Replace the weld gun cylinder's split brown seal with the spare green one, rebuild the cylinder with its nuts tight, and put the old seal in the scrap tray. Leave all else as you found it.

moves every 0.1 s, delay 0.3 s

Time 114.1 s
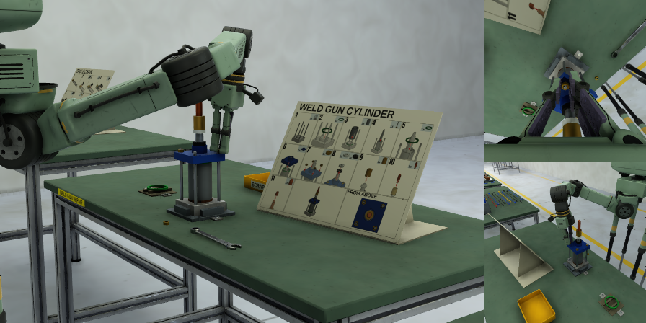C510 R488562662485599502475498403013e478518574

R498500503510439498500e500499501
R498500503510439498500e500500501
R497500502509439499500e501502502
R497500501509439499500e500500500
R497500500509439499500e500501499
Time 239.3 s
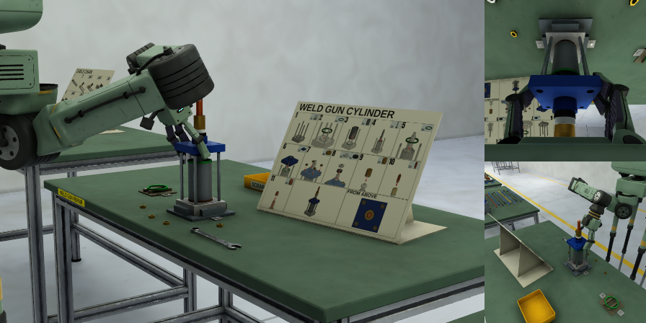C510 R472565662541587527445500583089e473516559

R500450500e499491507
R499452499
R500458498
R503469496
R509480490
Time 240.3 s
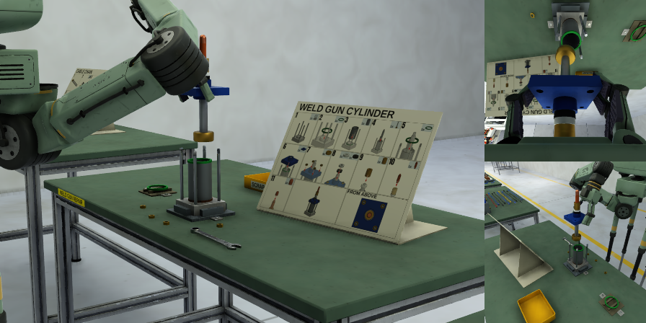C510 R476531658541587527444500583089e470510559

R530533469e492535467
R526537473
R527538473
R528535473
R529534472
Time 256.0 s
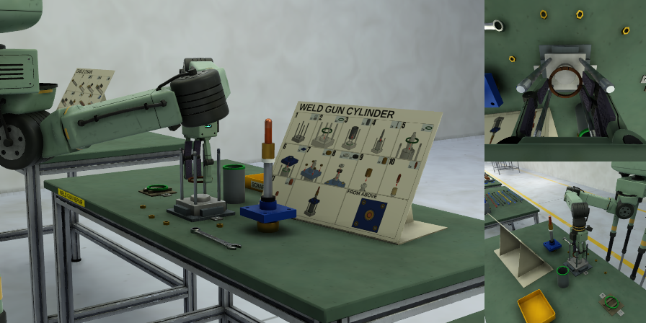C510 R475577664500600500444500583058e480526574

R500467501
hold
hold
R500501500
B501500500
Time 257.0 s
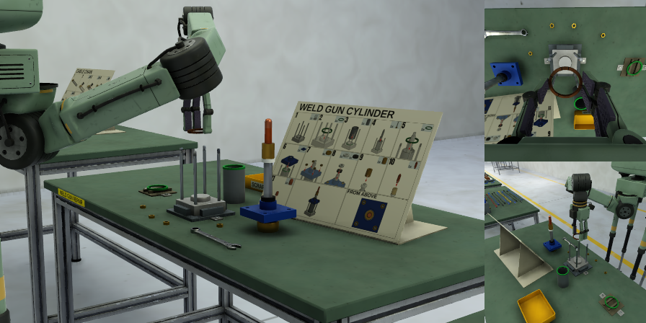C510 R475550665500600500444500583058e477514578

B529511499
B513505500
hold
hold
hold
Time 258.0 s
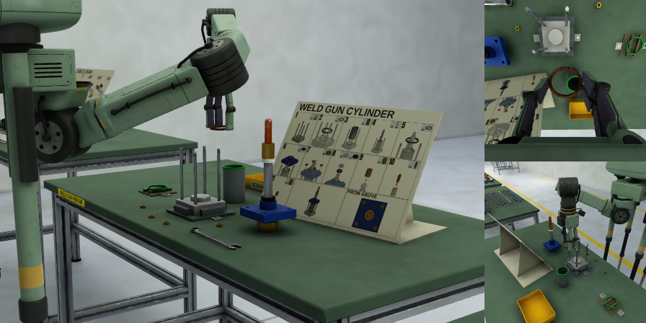C510 R488550682500600500445500583058e489514595

R518519535
R521522539
R522524542501499499500
R522524541
R522525542
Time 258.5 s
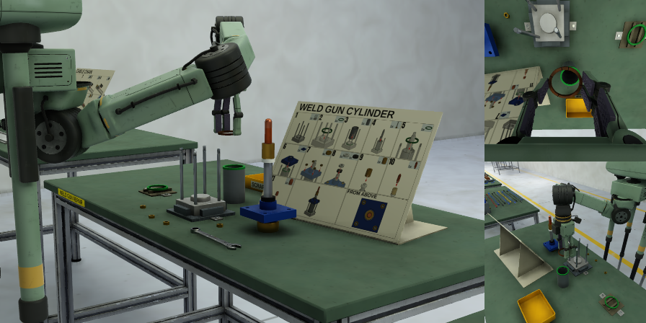C510 R494556693499600500445500583058e491516603

R523525543
R523526542
R522526540501499499500
R520528534
R516528525
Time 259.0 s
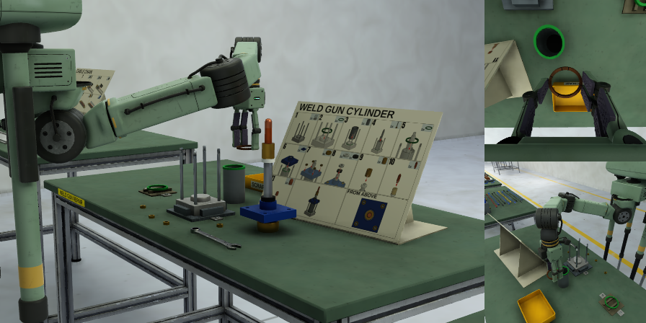C510 R506569715499600500444500583058e492523625

R510519513
hold
R501500500
R500500500500500500500
hold
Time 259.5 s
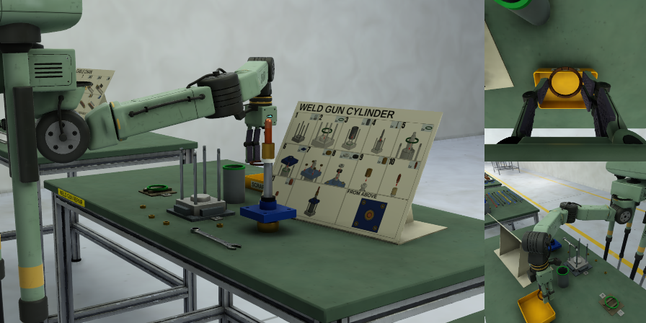C510 R514581728500600500443500582058e488531641

hold
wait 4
R512511507
R523523514
R520531513
R512531508500500499500
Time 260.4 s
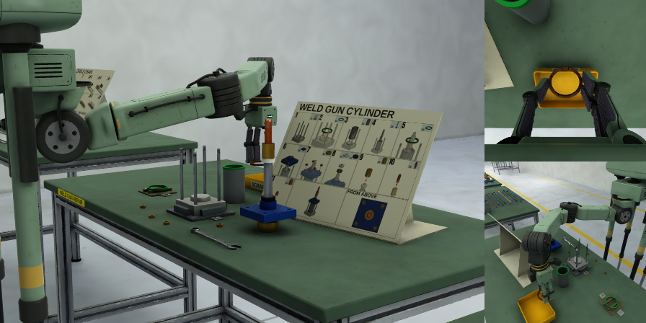C510 R514581727500600500443500582058e488531641

R505530503
R502528501
R501518500
hold
hold
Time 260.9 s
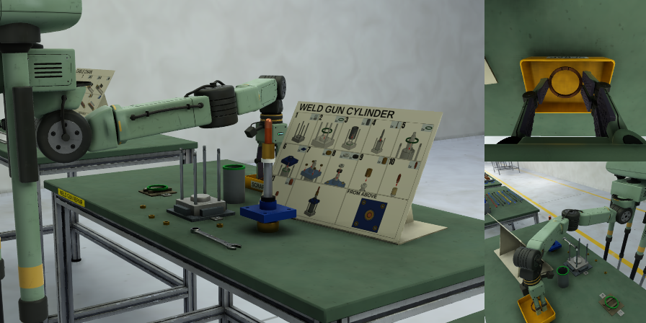C510 R521595732500600500443500582058e486539649

hold
hold
R500500500500500500510
hold
hold
hold
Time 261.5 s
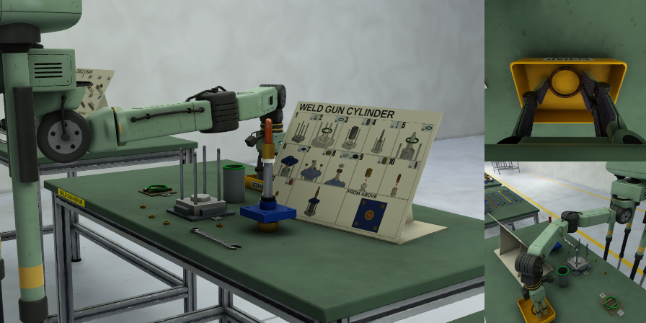C510 R521600732500600500443500582058e486541649

R500491500
R500474500
R499460500
R500454500
R500465500
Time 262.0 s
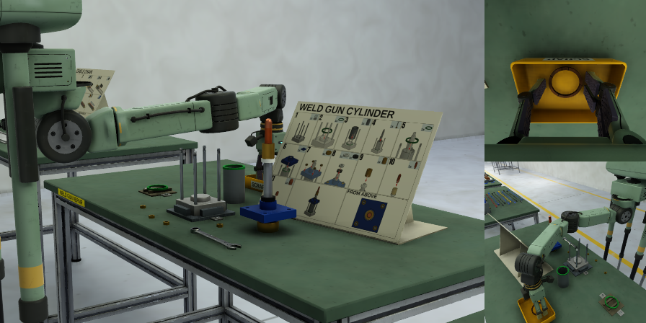C510 R521599732500600500443500582068e486540649

R499483501
R499496501
hold
R501500499
hold
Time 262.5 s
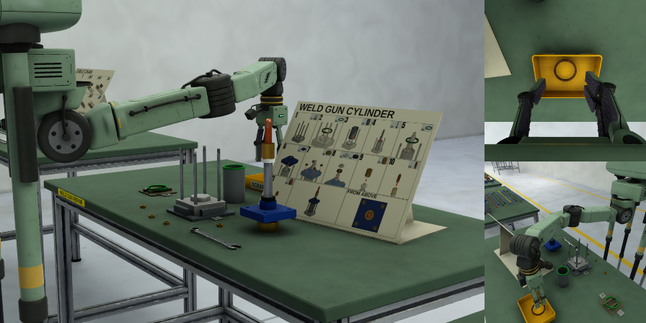C510 R521581732500600500443500582068e484532651

hold
R500501499
hold
hold
hold
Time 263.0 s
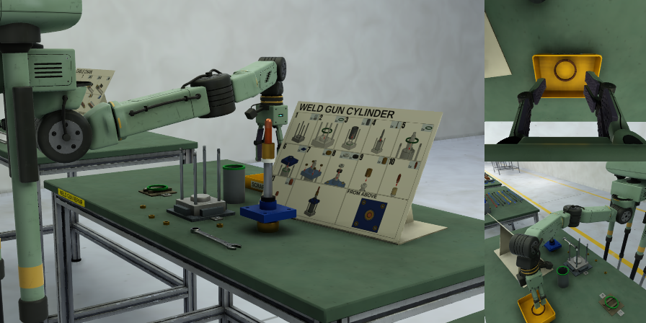C510 R521581732500600500443500582068e484532651

B498499500
B490496500
R500499500 B477490500
B464485500
B457482500
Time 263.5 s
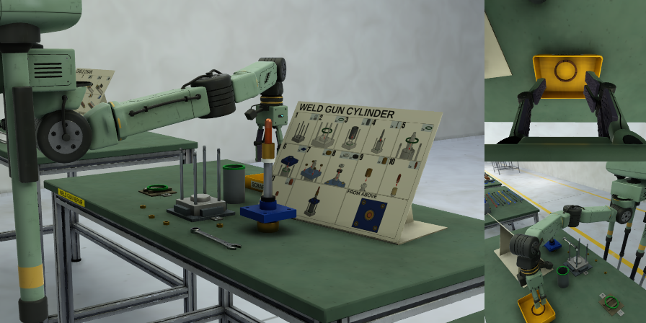C510 R521581731500600500443500582068e484532650

B460484500
B471488500
hold
hold
hold
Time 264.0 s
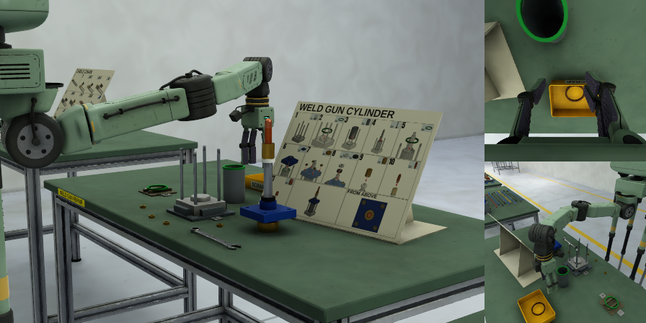C510 R510580714500600500443500582068e474532635

hold
hold
hold
hold
hold
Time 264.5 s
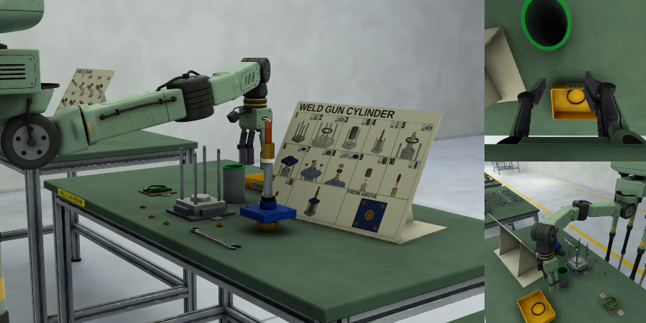C510 R509581714500600500443500582068e472532632

R499499500
R495492502
R489486504500500500506
R477487508
R466495511
R457502513
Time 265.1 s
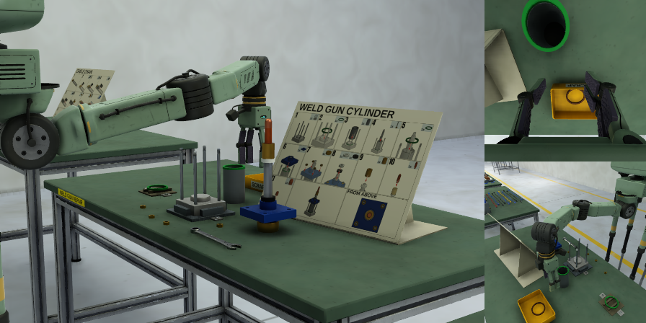C510 R508579714500600500443500582068e472531632

R451505514
R448505512
R445505510
R446503507
R445502506
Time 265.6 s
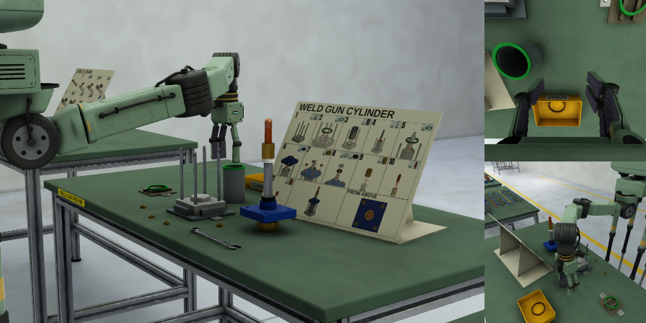C510 R487578720500600500443500582074e471529632

R446500507
R445500508
R450502508
R455505507
R468510505
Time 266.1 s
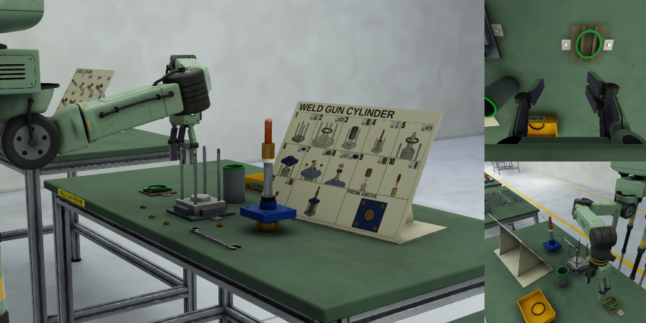C510 R459579724500600500443500582074e470528635

R480514503
R492510501
hold
hold
hold
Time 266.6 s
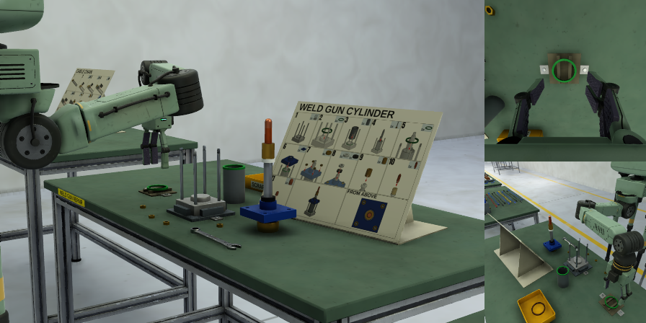C510 R441583727500600500443500582074e466529641

hold
hold
R500500501
R500500502
hold
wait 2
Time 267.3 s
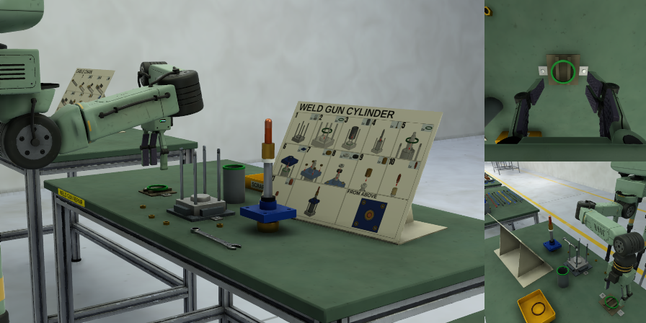C510 R441583727500600500443500582074e466529641

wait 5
R501514497
R501527495
R501529495
R500523498
R501519499
R500516500
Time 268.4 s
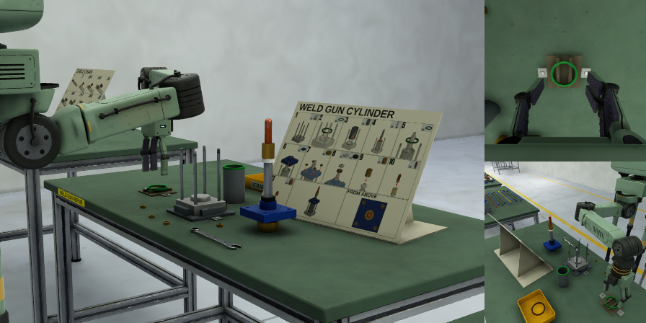C510 R441589727500600500443500582074e467532640

R500509500
R500503500
hold
R500500500500500500480
hold
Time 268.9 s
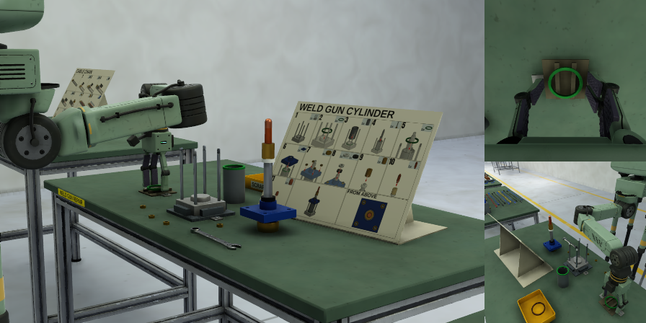C510 R441598726500600500443500582074e468536640

R500500500
hold
hold
hold
hold
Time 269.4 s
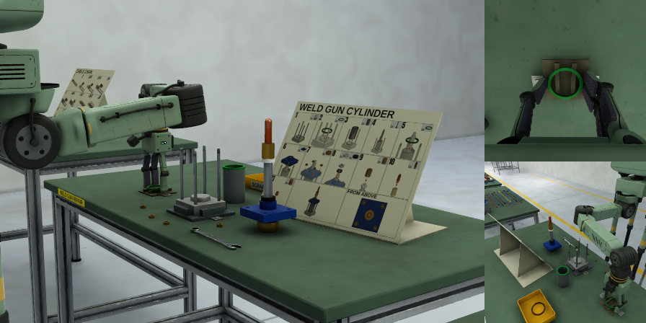C510 R441598726500600500443500582060e468536640

hold
R501489498
R503477495
R508467485
R512467474
R517468465
R520469460
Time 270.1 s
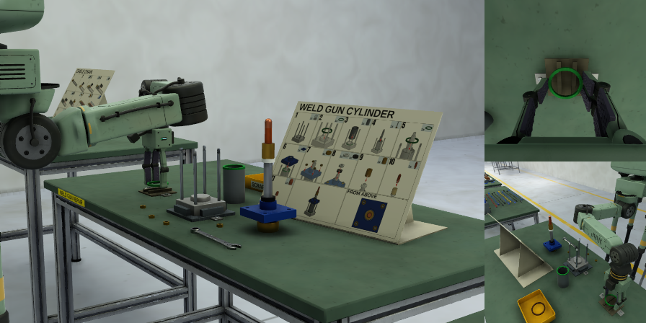C510 R442594725500600500443500582058e468534639

R521467459
R522466459499501500500
R521466462
R521465463
R521466462
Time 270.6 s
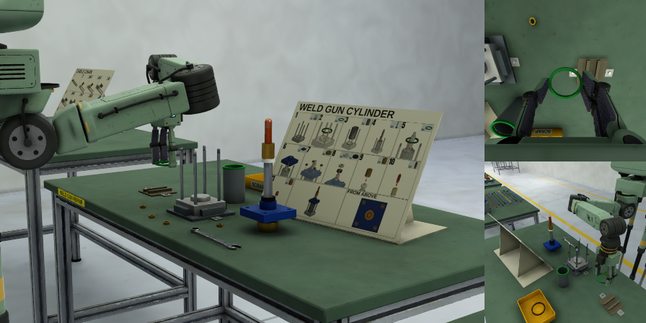C510 R451576707500600501443499582058e476525620

R523468461
R525474458
R526481456
R525491457
R522501462
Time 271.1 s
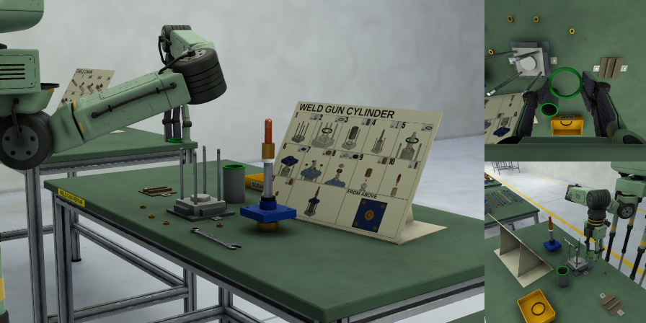C510 R462559687500600501444500583058e479518600

R517511471
R511519482
R505531492e502510487
R502540497e499502489
R501544499e500505491
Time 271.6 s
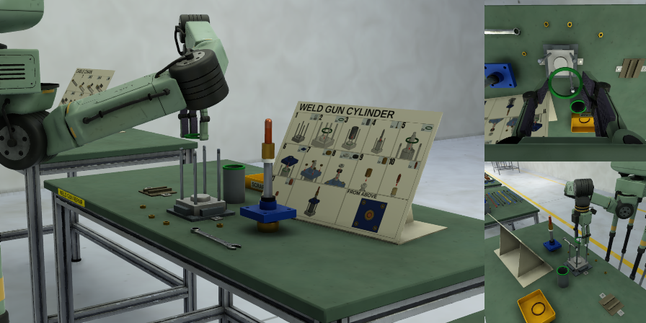C510 R473555666500600501444500583058e480520580

R500544500
R500544500
R500542500
R500530500
R500518500
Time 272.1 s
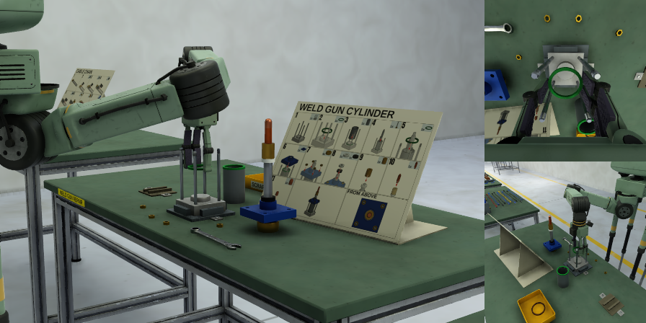C510 R475575664500600500444500583058e481524575

R500512500
R500511500
R500507500
R500503500
hold
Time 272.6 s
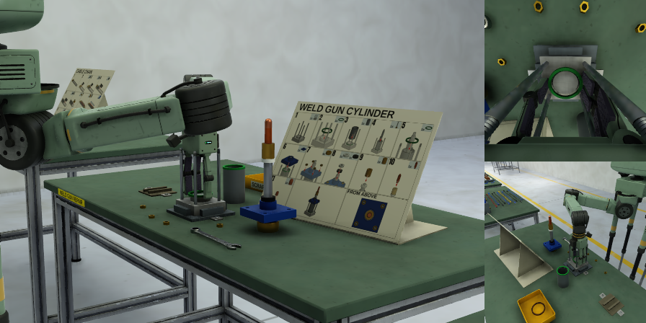C510 R475590664500600500444500583058e482532574

hold
R500500500500500500512
hold
hold
hold
hold
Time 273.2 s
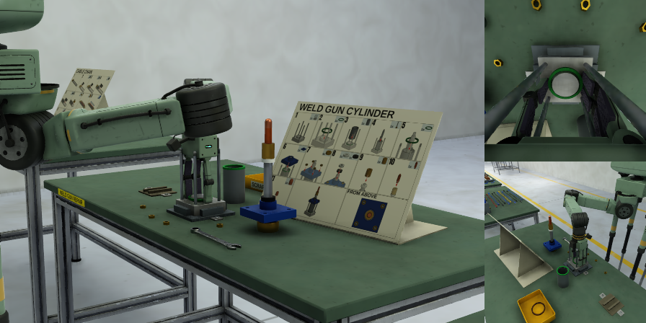C510 R475592664500600500444500583058e483533574

hold
R500490500
R500473500
R500456500
R500446500
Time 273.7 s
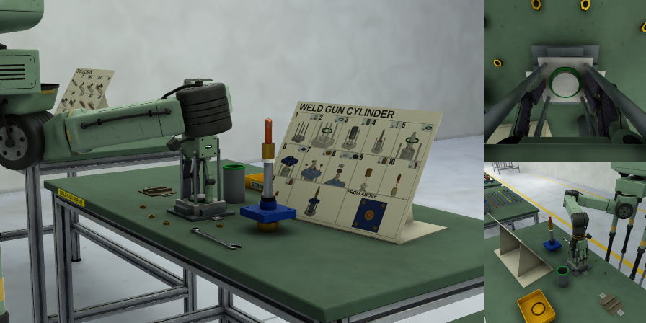C510 R475592664500600500444500583070e483533574

R500444500
R500447500
R502455504
R506471509
R513485520500500500504
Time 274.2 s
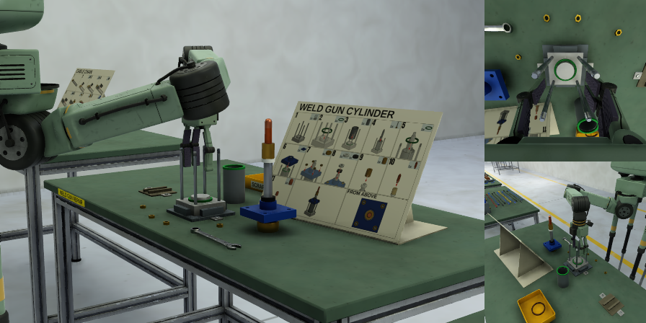C510 R475570664500600500444500583070e480522575

R521496532
R526506540
R526516544
R526521544
R525521542500499499500
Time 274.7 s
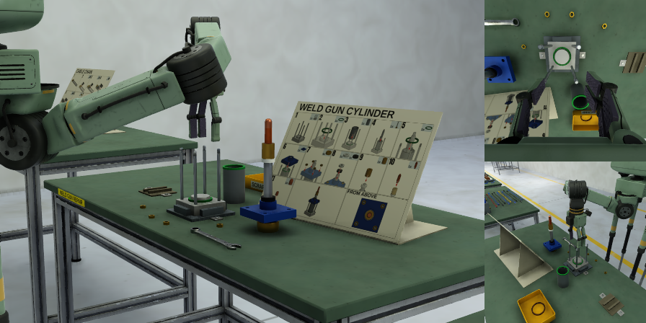C510 R480556672500600500444500583074e479516584

R521521535
R515523524
R508520513
R503511505
hold
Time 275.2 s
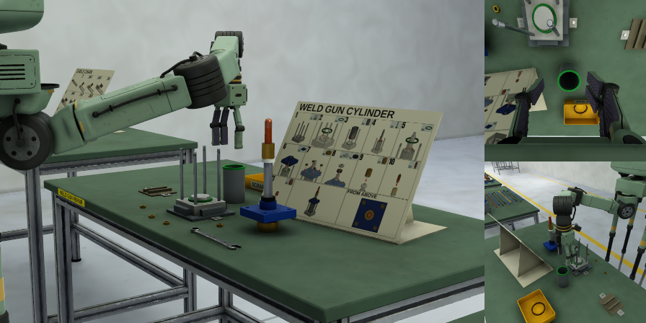C510 R493565693499600499443500582074e479522606

hold
hold
hold
hold
hold
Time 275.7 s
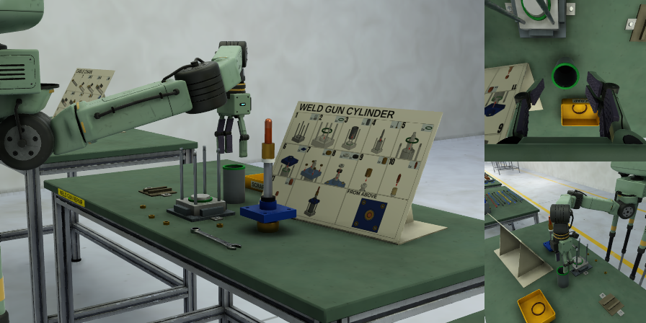C510 R495570697500600500443500582074e479524609

hold
R500513500
R500526500
R500531500
R500527500
R500516500
R500506500
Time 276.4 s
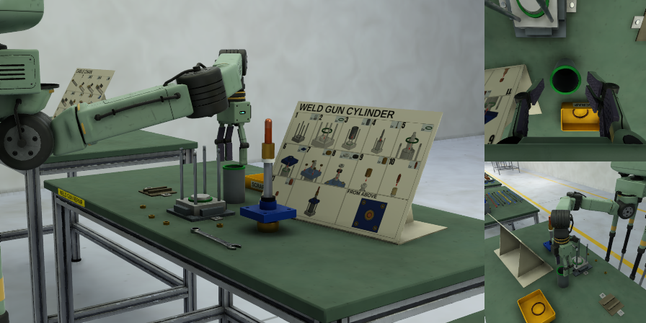C510 R495577697500600500443500582074e480527609

hold
R500500500500500500474
hold
hold
hold
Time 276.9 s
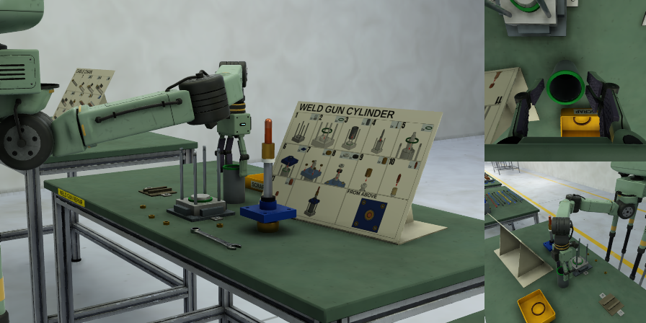C510 R495583697500600500443500582074e481530608

hold
hold
hold
hold
hold
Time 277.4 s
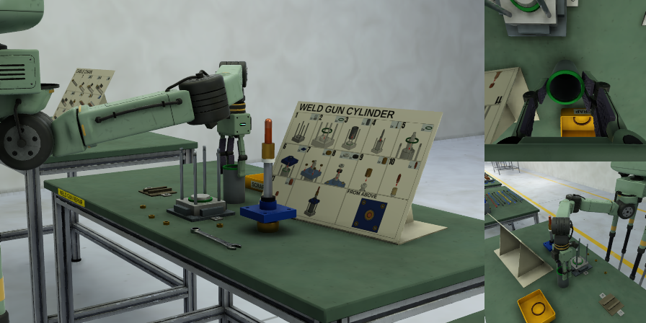C510 R495583697500600500443500582057e481530608

hold
R500485499
R499469498
R495453492
R492449485500501500500
R491446479
R492447476
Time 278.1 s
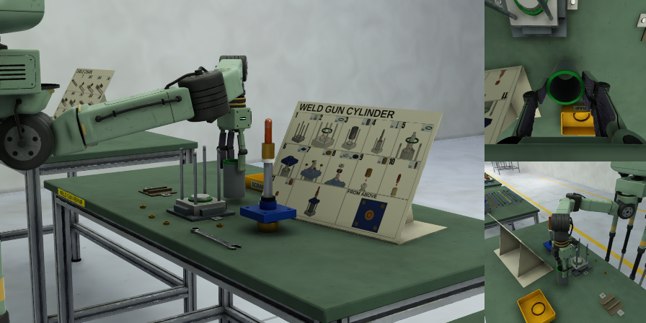C510 R495577696500600500443500582057e480527608

R493449475
R493451474
R488459470
R481470468
R474482465e495487464
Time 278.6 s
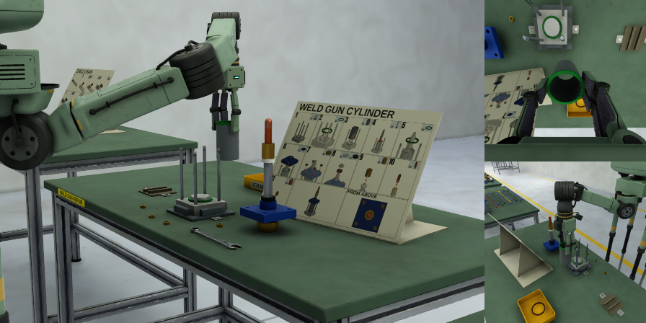C510 R491550686500600500444500583057e478514600

R470492466
R474504473
R481514481
R490526490
R496535496
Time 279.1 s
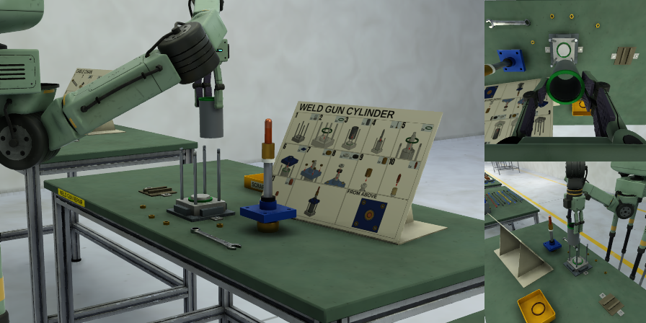C510 R480536669501600501444500583057e475506584

R500542499
R500546500
R500547500
R500543500501500500500
R500533500
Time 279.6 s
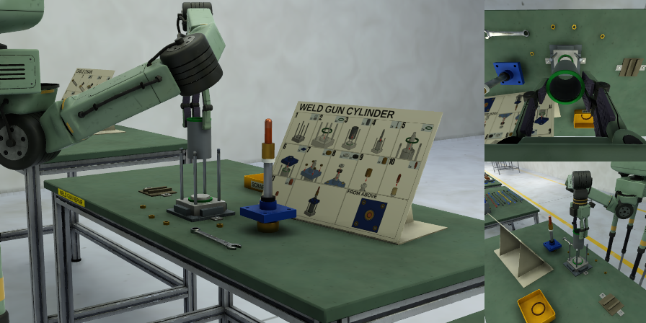C510 R475550664500600500444500583057e477513577

R500521500
R500514500
R500511500
R500506500
hold
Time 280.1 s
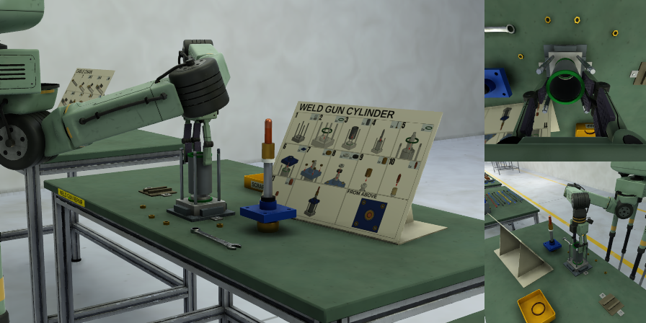C510 R475570664500600501444500583057e480523575

hold
R500501500500500500515
hold
hold
hold
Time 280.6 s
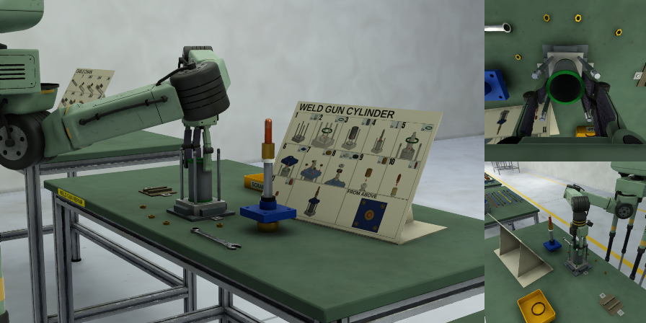C510 R475573664500600501444500583057e481524574

hold
hold
R500493500
R500481500
R500468500
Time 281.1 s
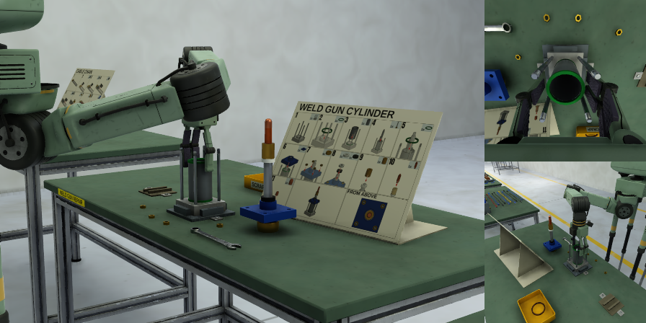C510 R475573664500600500444500583072e481524574

R500459500
R499465501
R499482501
R500496500e498494500
hold
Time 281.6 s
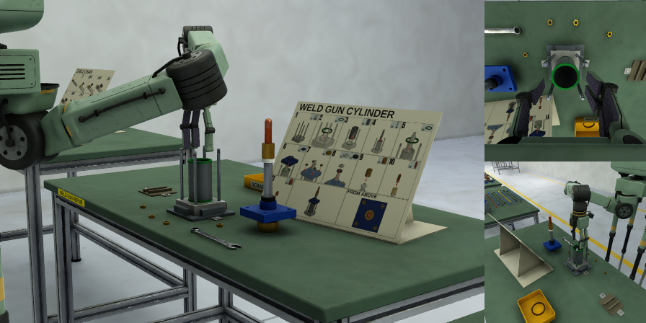C510 R475559664500600501444500583072e479519575

hold
hold
hold
hold
hold
hold
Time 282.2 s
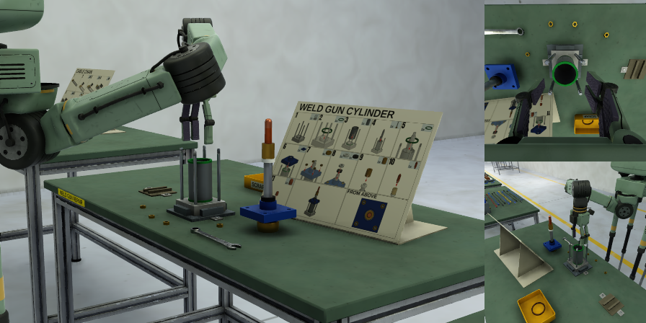C510 R475557664500600501444500583072e478516576

hold
R504497494
R510494485500500500534
R518496472
R525501462
R528506456
R527510456e491511461
R524517460500500499500e485501461
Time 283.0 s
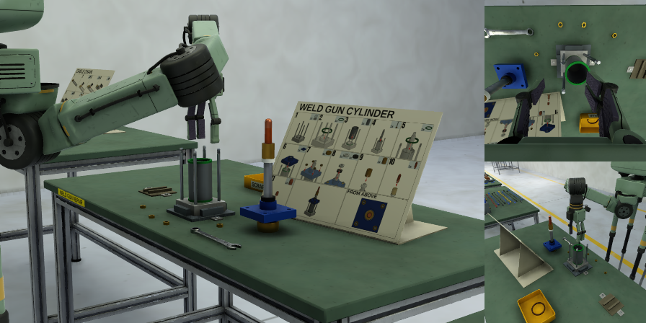C510 R480555656500600501444500583072e477516570

R521525464501500497500e483502461
R521531464506500490500
R522533464512500483500
R522534464516500478500
R521532469516499477500
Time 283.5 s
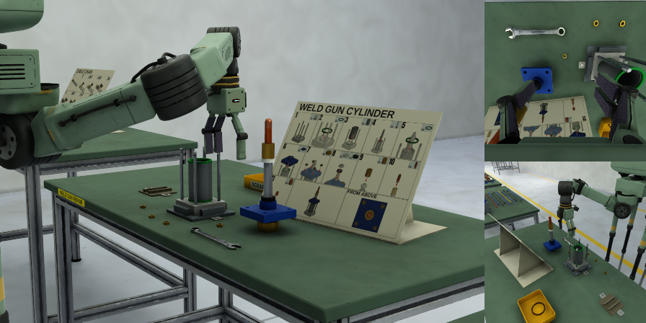C510 R493564634503600503444500583106e471521549

R518530479513499480500
R514525489509500487500
R509516496504500493500
hold
hold
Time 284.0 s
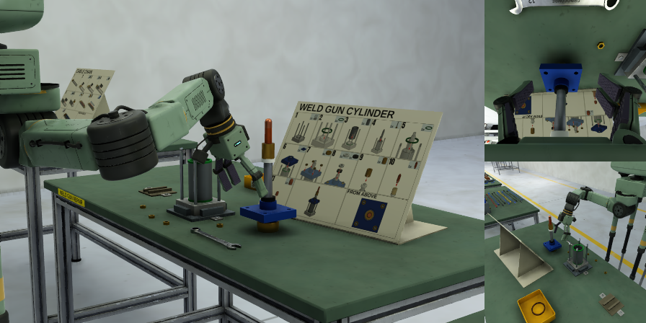C510 R504581619538589527443500582106e453541520

hold
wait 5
R506511504
R511522507
R512524508
R509519506
